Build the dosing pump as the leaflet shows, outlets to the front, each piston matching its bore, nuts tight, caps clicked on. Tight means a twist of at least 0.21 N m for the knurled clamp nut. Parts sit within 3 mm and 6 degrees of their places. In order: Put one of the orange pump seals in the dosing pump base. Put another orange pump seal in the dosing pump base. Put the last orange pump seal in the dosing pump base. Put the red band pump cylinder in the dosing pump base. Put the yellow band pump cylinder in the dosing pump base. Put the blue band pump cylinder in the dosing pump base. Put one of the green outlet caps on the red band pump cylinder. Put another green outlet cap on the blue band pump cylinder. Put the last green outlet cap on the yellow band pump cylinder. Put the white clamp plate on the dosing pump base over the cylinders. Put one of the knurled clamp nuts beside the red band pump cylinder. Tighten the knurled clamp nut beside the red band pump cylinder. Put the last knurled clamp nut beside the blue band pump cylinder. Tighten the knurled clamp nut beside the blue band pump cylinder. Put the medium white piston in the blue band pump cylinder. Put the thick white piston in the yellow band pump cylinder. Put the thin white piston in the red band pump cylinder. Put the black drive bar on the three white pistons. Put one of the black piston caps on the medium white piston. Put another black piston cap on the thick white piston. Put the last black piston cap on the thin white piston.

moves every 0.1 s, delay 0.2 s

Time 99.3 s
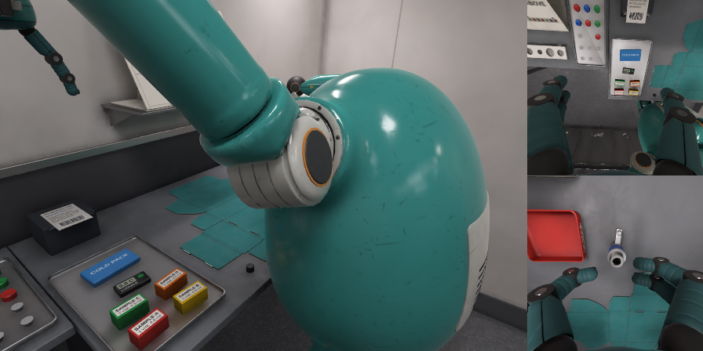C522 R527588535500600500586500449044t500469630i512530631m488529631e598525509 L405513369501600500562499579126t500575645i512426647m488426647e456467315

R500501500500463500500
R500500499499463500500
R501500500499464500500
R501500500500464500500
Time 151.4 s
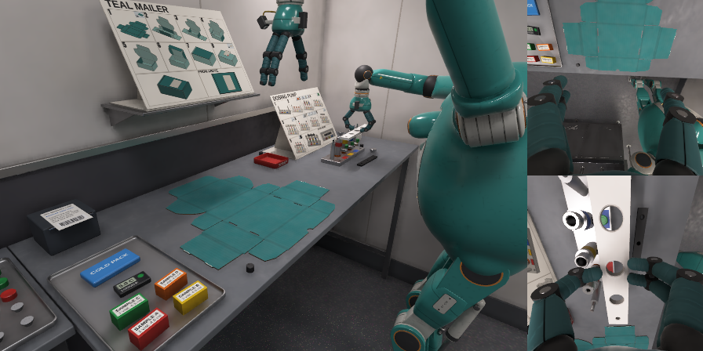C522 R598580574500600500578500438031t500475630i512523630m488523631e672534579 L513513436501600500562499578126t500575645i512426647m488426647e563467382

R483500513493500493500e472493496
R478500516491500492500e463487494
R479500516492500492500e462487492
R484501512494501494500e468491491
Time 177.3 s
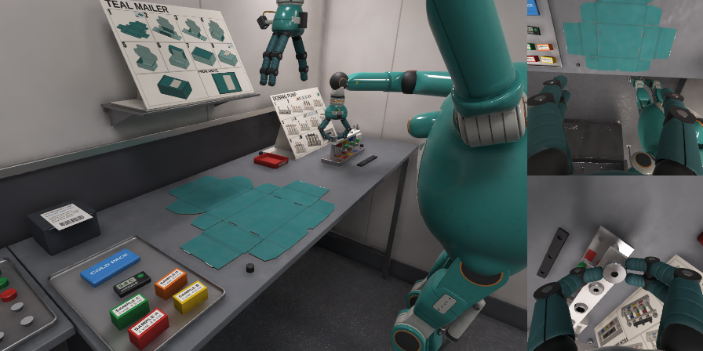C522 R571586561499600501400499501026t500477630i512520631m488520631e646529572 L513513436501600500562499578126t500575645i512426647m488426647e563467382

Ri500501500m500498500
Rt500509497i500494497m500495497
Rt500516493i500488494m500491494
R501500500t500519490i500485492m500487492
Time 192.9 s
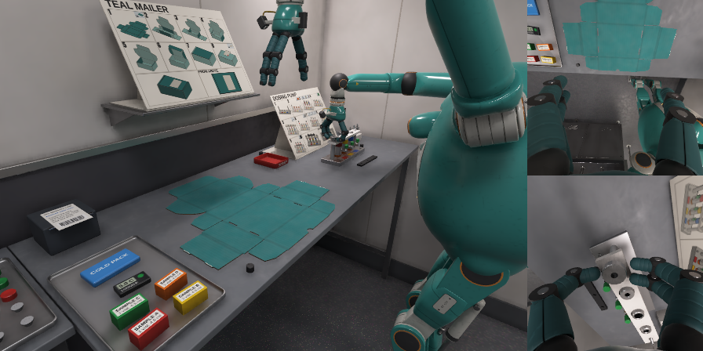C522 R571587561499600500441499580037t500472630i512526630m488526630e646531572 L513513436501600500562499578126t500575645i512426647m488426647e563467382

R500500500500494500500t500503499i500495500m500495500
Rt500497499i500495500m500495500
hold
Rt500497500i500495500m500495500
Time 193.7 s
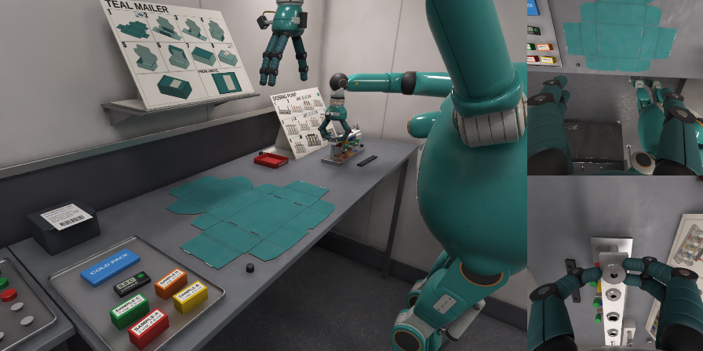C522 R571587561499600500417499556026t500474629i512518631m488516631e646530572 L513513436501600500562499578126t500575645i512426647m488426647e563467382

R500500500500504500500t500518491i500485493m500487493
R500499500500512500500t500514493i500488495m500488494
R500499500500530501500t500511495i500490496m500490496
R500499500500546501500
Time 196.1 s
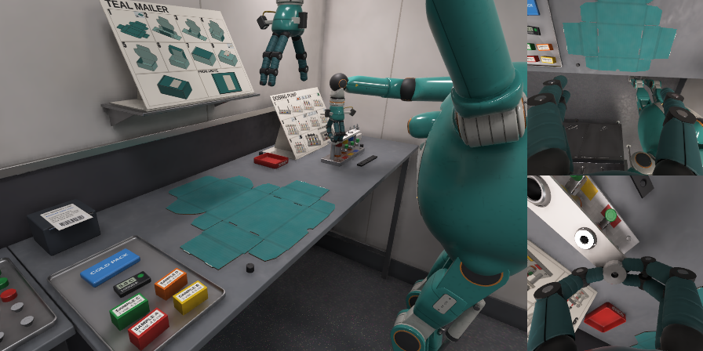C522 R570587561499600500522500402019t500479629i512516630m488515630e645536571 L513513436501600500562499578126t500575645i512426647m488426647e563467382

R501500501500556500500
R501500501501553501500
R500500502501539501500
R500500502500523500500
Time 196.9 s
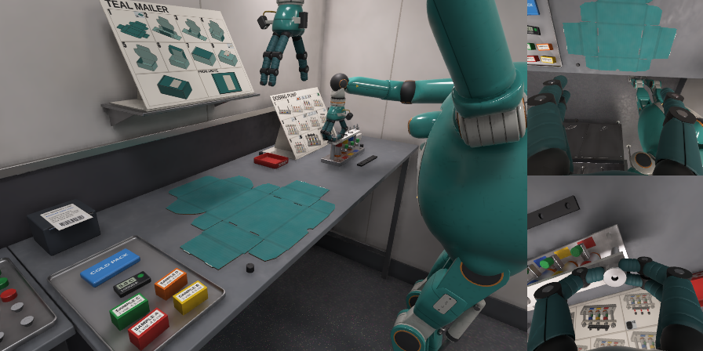C522 R571587560499600500416499445018t500480629i512512629m488518631e645539570 L513513435501600500562499578126t500575645i512426647m488426647e563467382

Rt500512493i500494497m500486493
R499500504500502500500t500504498i500498499m500495498
Rt500499500i500501500m500500501
R498500504500499500500t500498500i500502500m500502500
R498501504500493500500t500497500i500503500m500503500
R499501504500476499500t500496500i500504499m500504499
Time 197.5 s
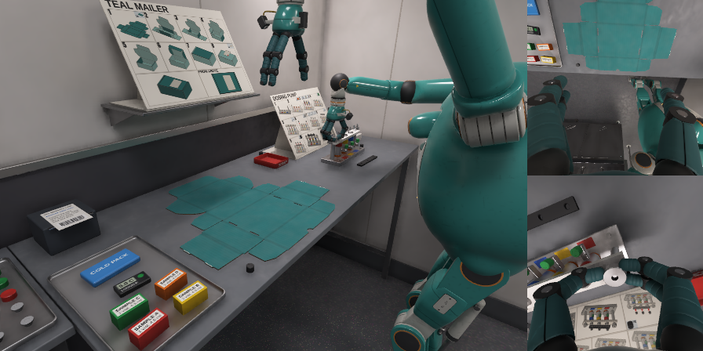C522 R571587560499600500416499446021t500478629i512513630m488519631e645539571 L513513435501600500562499578126t500575645i512426647m488426647e563467382

R499500503500460499500t500492501i500512500m500507499
R499500502500453499500t500494500i500513500
R500500501500454499500t500509500i500504501m500495499
R500500500500468499500t500501500i500501501m500495500
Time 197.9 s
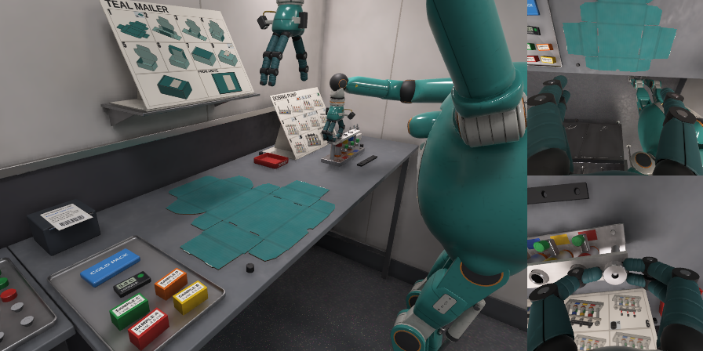C522 R571587561499600500438499422031t500474629i512519629m488523631e645538571 L513513436501600500562499578126t500575645i512426647m488426647e563467382

R500500499500484500500i500501501
R500500499500494500500t500504500m500495500
R500500500500498500500t500505500m500495500
R500500500m500495500
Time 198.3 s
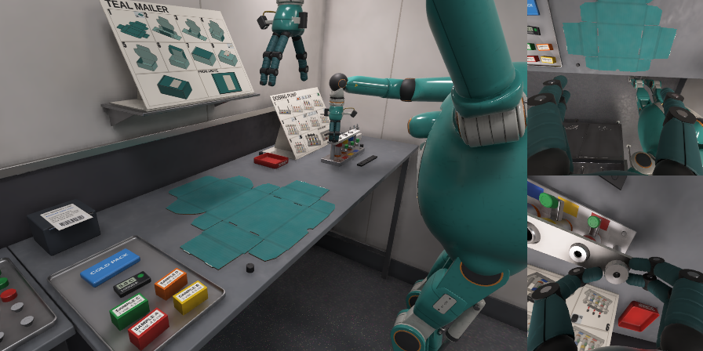C522 R570587561499600500481500402032t500474630i512525630m488520631e645537571 L513513436501600500562499578126t500575645i512426647m488426647e563467382

Rt500504500m500501500
Rt500501498i500497499m500497498
Rt500508495i500491497m500492496
R500500500500501500500t500513492i500487495m500486493
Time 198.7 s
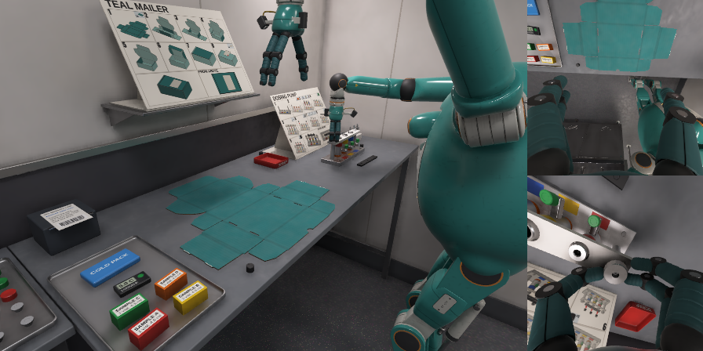C522 R570587561499600500483500401027t500479630i512527631m488519631e645537571 L513513436501600500562499578126t500575645i512426647m488426647e563467382

R501500500500507500500
R502500499500513500500t500513493i500492497m500485493
R502499499500516500500t500514492i500492497m500484492
R501499499500516500500
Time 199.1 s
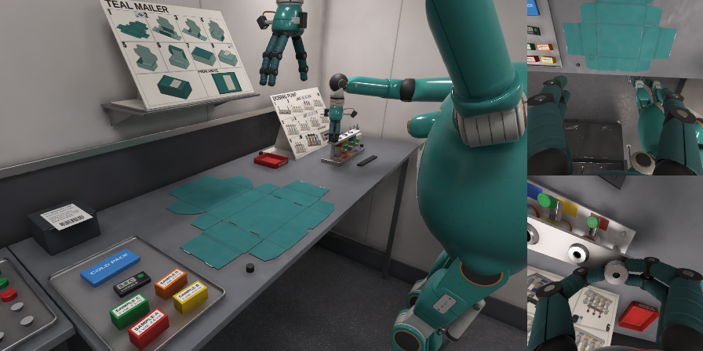C522 R570588561499600500479500402020t500481628i512519628m488517630e645537571 L513513436501600500562499578126t500575645i512426647m488426647e563467382

R501500499500515500500t500515491i500491496m500483492
R502500498500514500500
R503500498500512500500
R503500498500511500500i500490496m500486493
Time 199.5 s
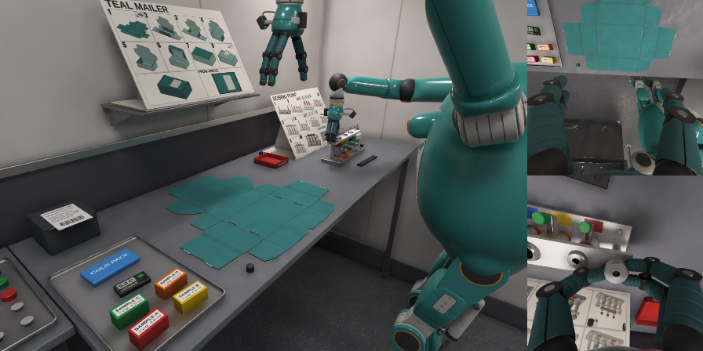C522 R570587561499600500456500410019t500481629i512519628m488515630e645537571 L513513436501600500562499578126t500575645i512426647m488426647e563467382

R503500497500510500500
R503500497500510500500
R503500497500511500500
R502500497500511500500
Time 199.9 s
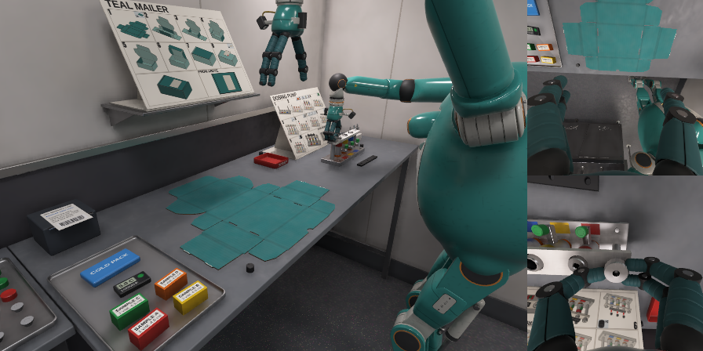C522 R570587562499600500444500417019t500481629i512519628m488515630e645538571 L513513436501600500562499578126t500575645i512426647m488426647e563467382

R502500498500510500500
R501500498500510500500
R501500498500510500500
R501500498500510500500
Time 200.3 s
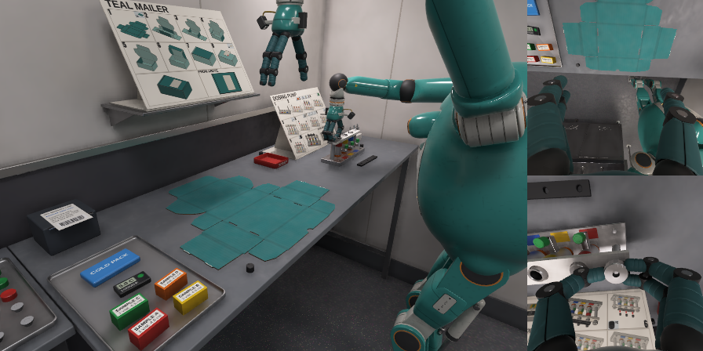C522 R571587561499600500432500426019t500481629i512519628m488516630e645538571 L513513436501600500562499578126t500575645i512426647m488426647e563467382

R501500498500511500500
R501500498500511500500
R501500498500511500500
R500500498500511500500
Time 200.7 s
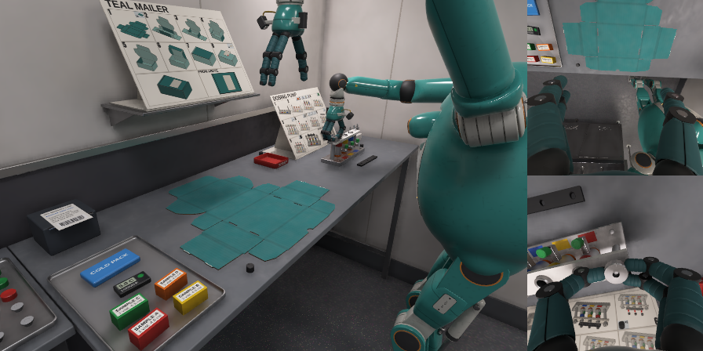C522 R571587561499600500423500437019t500481629i512519628m488515630e645538570 L513513436501600500562499578126t500575645i512426647m488426647e563467382

R501500497500508500500
hold
hold
R501500496500499500500t500512494i500492496m500490495
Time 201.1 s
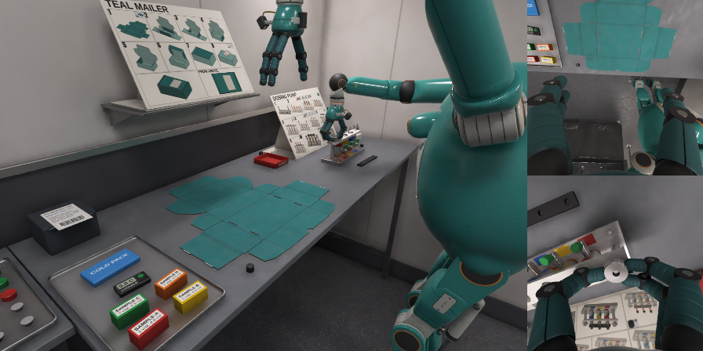C522 R571587562499600500416499446019t500481629i512519629m488514630e645539570 L513513436501600500562499578126t500575645i512426647m488426647e563467382

R501500496500497500500t500504498i500497499m500496498
R501500496500496500500t500499500i500501500m500501500
R501498497500497500500t500498500i500502500m500502500
R501489497500498500500t500497500i500503500m500503500
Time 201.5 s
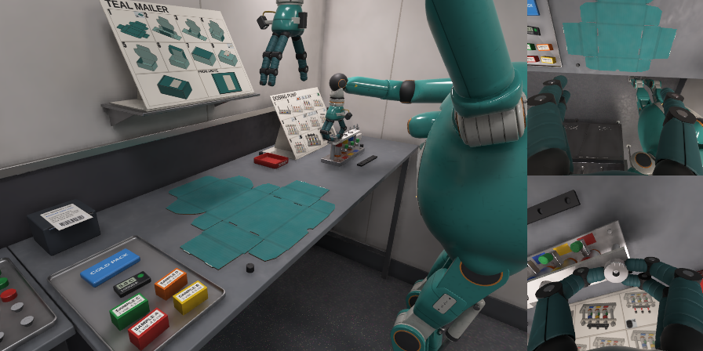C522 R570587562499600500418499443020t500480629i512520629m488515630e645539570 L513513436501600500562499578126t500575645i512426647m488426647e563467382

R501481497t500496500i500504500m500504500
R500484498t500492500i500507501m500511499
Rt500494500i500505501
Ri500503501m500507500
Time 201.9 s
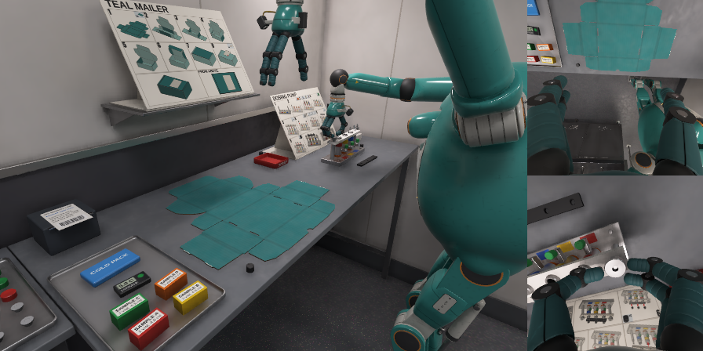C522 R571582561499600500419499441028t500476629i512523629m488519631e645537571 L513513436500600500562499578126t500575645i512426647m488426647e563467382

R500500501
Ri500500501
hold
R500499500500499500500t500501500
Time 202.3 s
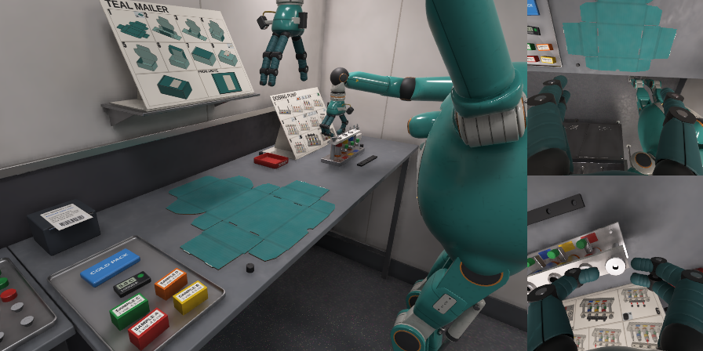C522 R571582561499600500419499441039t500471629i512527630m488527631e645536571 L513513436501600500562499578126t500575645i512426647m488426647e563467382

R503493501500494500500
R507487502500487500500
R510487503500476500500
R513492503500468499500e513488507
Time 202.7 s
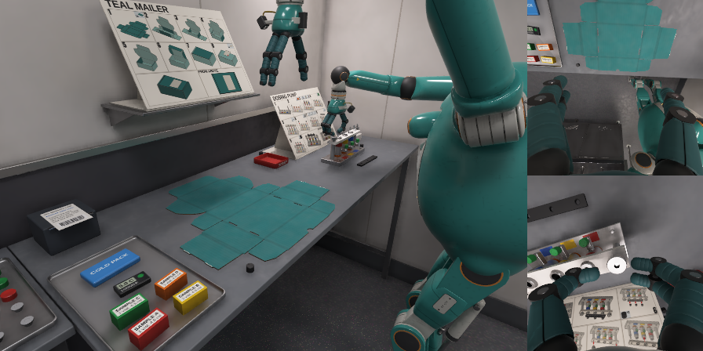C522 R572580561499600500423499436039t500472629i512527631m488527631e645535571 L513513436501600500562499578126t500575645i512426647m488426647e563467382

R515495504500465499500e515489507
R516496504499464499500
R516497504499464499500
R516497504500465499500
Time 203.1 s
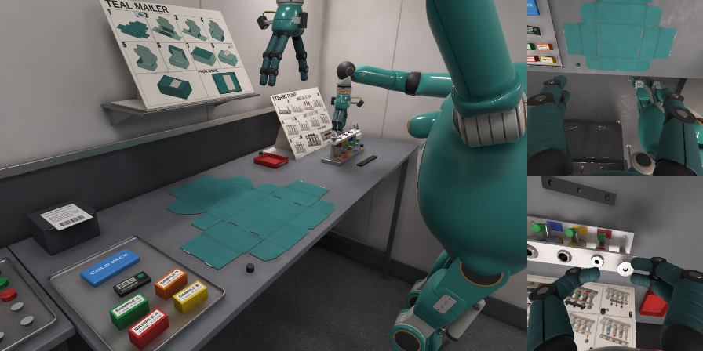C522 R577576563499600500461500408038t500472629i512527631m488527631e650531574 L513513436501600500562499578126t500575645i512426647m488426647e563467382

R516496504500465499500
R516496504500464499500
R516496505500464499500
R515496505500464499500
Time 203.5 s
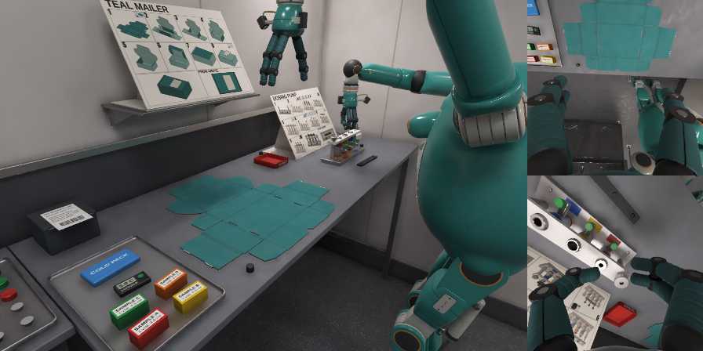C522 R584575564499600500506500400038t500472629i512527631m488527631e657529576 L513513436501600500562499578126t500575645i512426647m488426647e563467382

R515496504499464499500
R516496504499464499500
R516496504500464499500
R516496504500464499500
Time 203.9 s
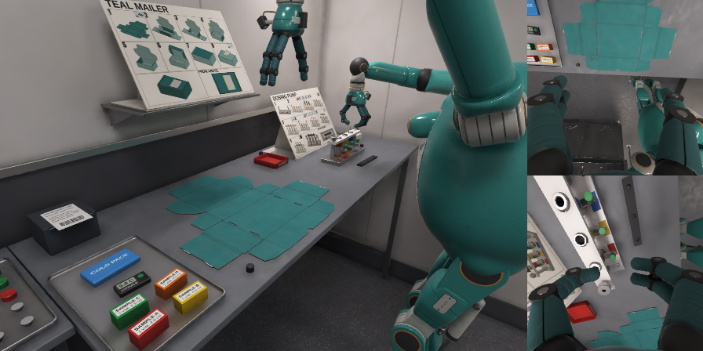C522 R591573566500600500562500422038t500472629i512527631m488527631e664528578 L513513436501600500562499578126t500575645i512426647m488426647e563467382

R516496504499464499500
R516497504499464499500
R515497504500465499500
R515496504500465500500
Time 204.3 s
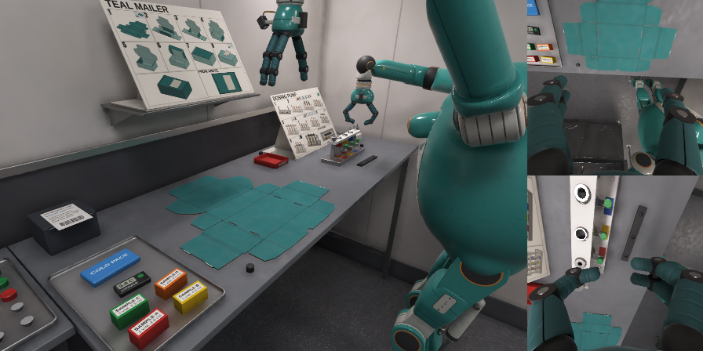C522 R598571568500600500594500465038t500472629i512527631m488527631e671526579 L513513436501600500562499578126t500575645i512426647m488426647e563467382

R516495504499464500500
R516496504499464499500
R516497504500464499500
R515496504500464499500
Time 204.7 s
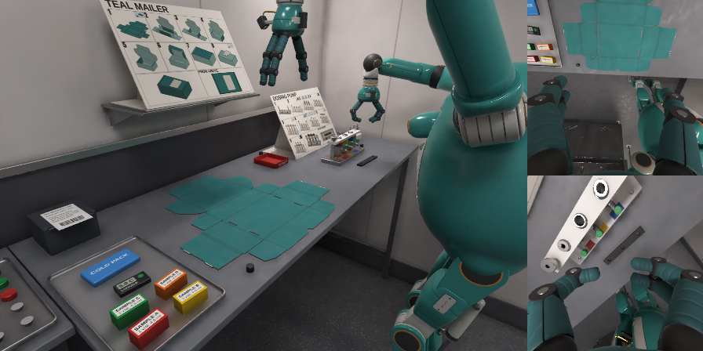C522 R605569570500600500598500518038t500472629i512527631m488527631e678525580 L513513436501600500562499578126t500575645i512426647m488426647e563467382

R515496504499464499500
R515496504499465499500
R513497504500471500500
R510498503500479500500
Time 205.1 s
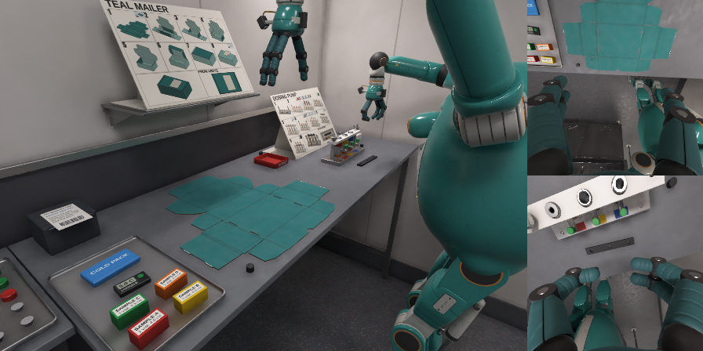C522 R612568572500600500575500566038t500472629i512527631m488527631e684523580 L513513436501600500562499578126t500575645i512426647m488426647e563467382

R505499501499488500500
R501499500
hold
hold
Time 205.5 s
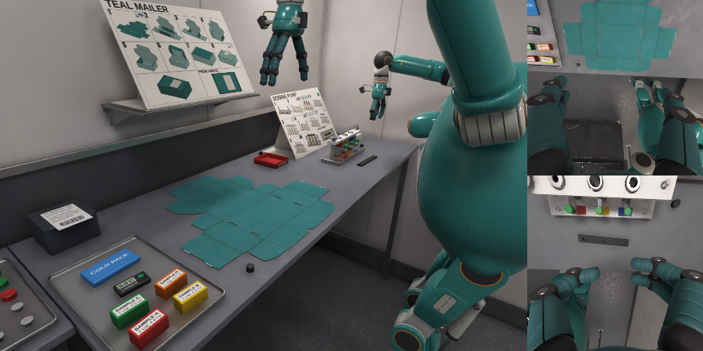C522 R615567572499600500555500584038t500472629i512527631m488527631e689522579 L513513436501600500562499578126t500575645i512426647m488426647e563467382

hold
B501500500
B508498500
B520493500
R498502503500500499500 B534489500
B546485499
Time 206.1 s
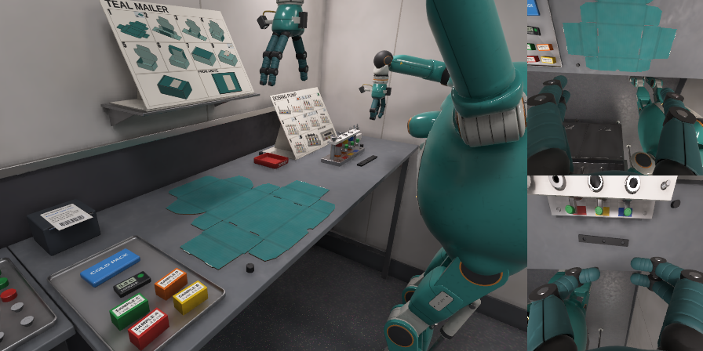C522 R615567573499600500555500584038t500472629i512527631m488527631e688522580 L513513436500600501562499578126t500575645i512426647m488426647e563467383

B554483499
R499500501 B556482499
B554483500
B547485500
